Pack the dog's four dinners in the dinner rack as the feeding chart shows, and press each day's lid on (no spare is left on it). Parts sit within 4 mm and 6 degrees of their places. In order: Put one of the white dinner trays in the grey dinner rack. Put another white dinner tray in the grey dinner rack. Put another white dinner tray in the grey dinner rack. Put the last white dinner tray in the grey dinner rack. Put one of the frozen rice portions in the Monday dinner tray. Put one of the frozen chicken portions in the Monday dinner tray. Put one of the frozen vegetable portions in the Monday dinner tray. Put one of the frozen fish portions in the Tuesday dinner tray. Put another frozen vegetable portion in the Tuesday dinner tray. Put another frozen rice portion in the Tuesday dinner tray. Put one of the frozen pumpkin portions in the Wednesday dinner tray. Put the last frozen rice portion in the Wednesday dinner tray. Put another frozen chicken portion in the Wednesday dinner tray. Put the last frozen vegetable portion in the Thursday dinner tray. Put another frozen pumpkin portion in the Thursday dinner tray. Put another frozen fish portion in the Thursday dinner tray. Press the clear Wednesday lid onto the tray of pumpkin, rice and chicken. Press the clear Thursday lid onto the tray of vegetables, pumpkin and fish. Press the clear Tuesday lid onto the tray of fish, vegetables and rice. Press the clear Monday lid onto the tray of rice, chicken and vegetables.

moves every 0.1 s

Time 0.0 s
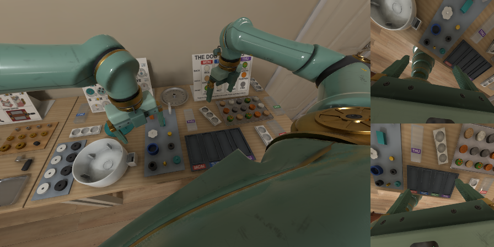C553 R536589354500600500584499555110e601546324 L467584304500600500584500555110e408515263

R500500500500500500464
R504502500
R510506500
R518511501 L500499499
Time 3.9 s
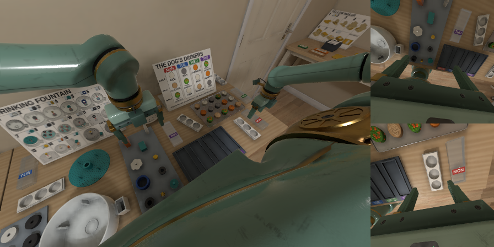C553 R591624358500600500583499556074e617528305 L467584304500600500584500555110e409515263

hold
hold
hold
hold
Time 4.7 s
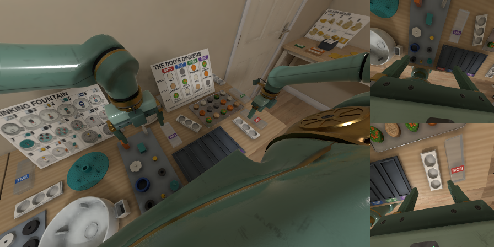C553 R591624357500600500583500556074e617528305 L467584304500600500584500555110e408515263

R501508499
R501518500
R502529500
R503536500
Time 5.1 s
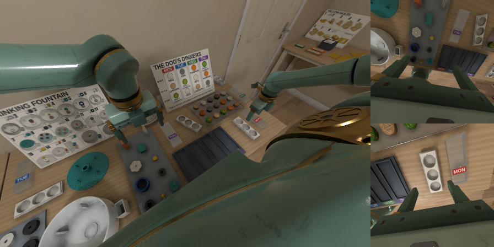C553 R592631357500600500583500556074e616532307 L467584304500600500584500555110e408515263

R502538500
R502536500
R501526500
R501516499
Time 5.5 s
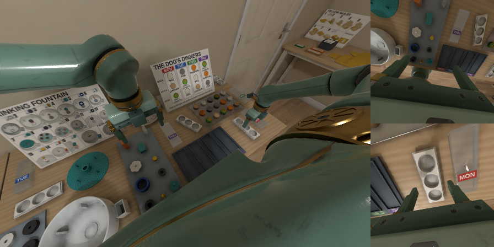C553 R592646358500600500583500556074e613541311 L467584304500600500584500555110e408515263

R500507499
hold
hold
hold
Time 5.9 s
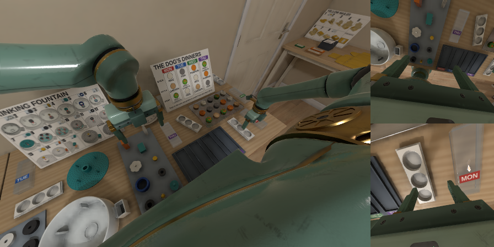C553 R593648358500600500583500556074e613542312 L467584304500600500584500555110e408515263

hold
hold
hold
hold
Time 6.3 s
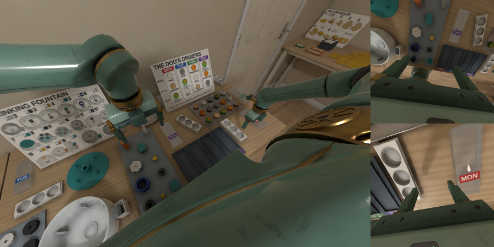C553 R592648358500600500583500556074e613542312 L467584304500600500584500555110e408515263

R494496499
R487493498
R478494497500499500500
R470497496
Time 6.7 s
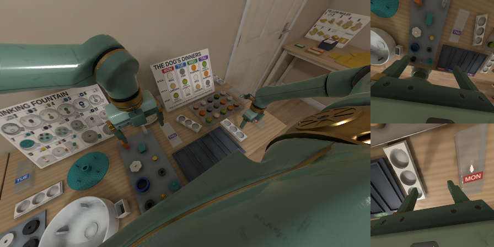C553 R587646357500600500583500556074e613541312 L467584304500600500584500555110e408515263

R468500495500499500500
R472503495500499500500
R481505496500499500500
R488506498
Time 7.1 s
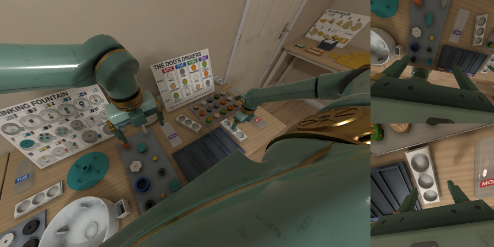C553 R576647355501600500582499557074e611545314 L467584304500600500584500555110e408515263

R495504499
hold
hold
hold
R497502499
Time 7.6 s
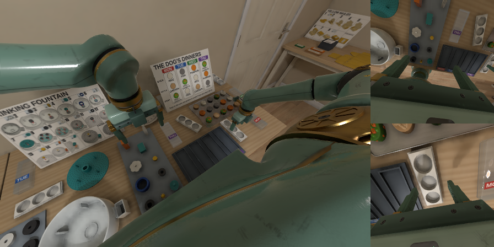C553 R574648355500600500582499557074e611546314 L467584304500600500584500555110e408515263

R494505498
R495507497
R497508498
R498510498
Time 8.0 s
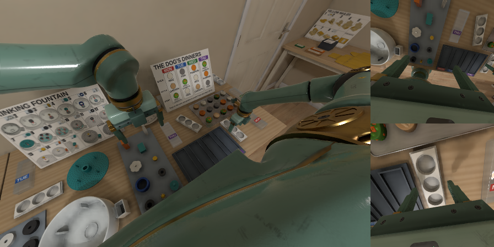C553 R573651354501600500582499557074e610549315 L467584304500600500584500555110e408515263

R499510499
R500507499
R501503499
hold
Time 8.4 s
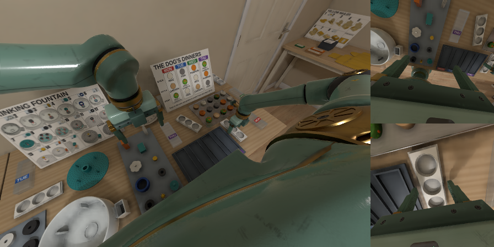C553 R572655354500600500582500557074e609551315 L467584304500600500584500555110e408515263

R500500500
R500500500500500500467
hold
hold
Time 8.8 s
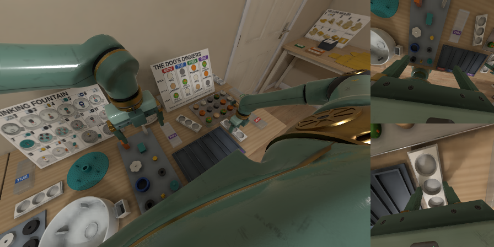C553 R573655354500600500582500557051e609551315 L467584304500600500584500555110e408515263

hold
R499498500
R499491500
R499482499
R494473492
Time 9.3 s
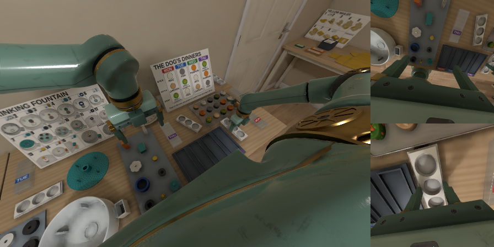C553 R572651354501600500582499558051e610549315 L467584304500600500584500555110e408515263

R487470483500501500500
R478478472
R471490464500502500500
R472503466
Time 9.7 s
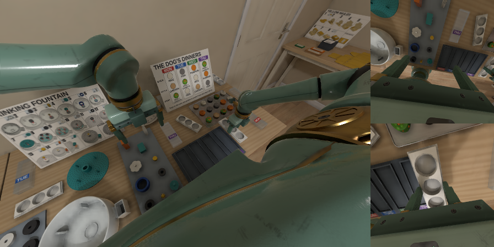C553 R564642343501600501583499556051e612543313 L467584304500600500584500555110e408515263

R478511473499501500500
R488513484499501500500
R496511494
R499507499
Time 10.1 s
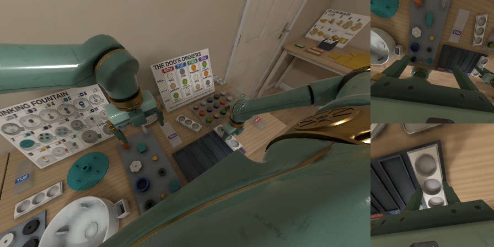C553 R558647336501600500584499555051e610548314 L467584304500600500584500555110e408515263

hold
hold
hold
R500501499
R500503499
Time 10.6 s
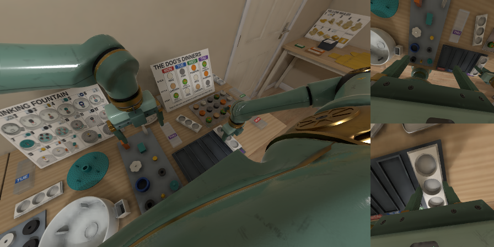C553 R558648336501600500584499555051e610549314 L467584304500600500584500555110e408515263

R499505499
R499505500
R500505500
R500505500
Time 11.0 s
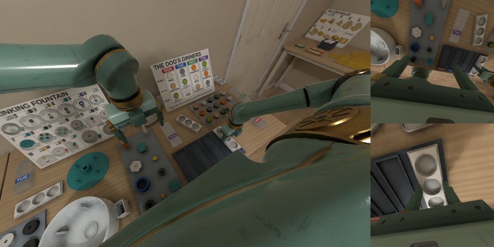C553 R557650335501600500584499555051e609550315 L467584304500600500584500555110e408515263

R500506500
R499505500
hold
hold
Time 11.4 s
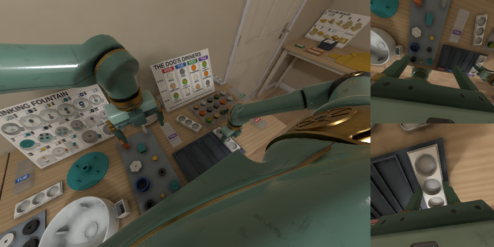C553 R557652336501600500584499555051e609552315 L467584304500600500584500555110e408515263

R500501500500500500514
R500501500500500500511
hold
hold
R500497499
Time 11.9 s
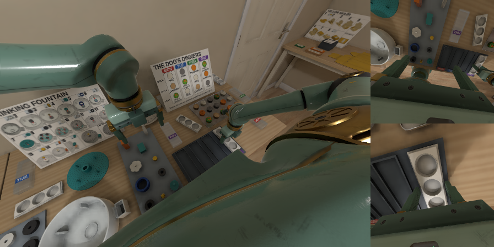C553 R557653336501600500584499555062e609552315 L467584304500600500584500555110e408515263

R500490499
R498482502500499500512
R487477507500497500500
R475477514500495500500
